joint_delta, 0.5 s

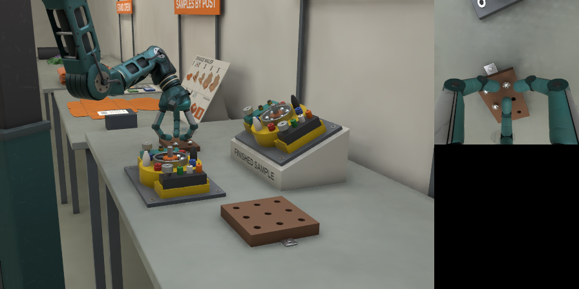R joints 1 8 96 -41 -100 -100, 425 -75 36, -1 -1 -100, 0 100 -1, 27, tips 0 -22 136, 19 11 136, -19 11 136. Torso joints 796. Base. Camera -704 -847 400, 84 47 -27, 49 -87 0

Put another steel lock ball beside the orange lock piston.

R501497462507537525489t500507500i495497500m505497500 B500500500
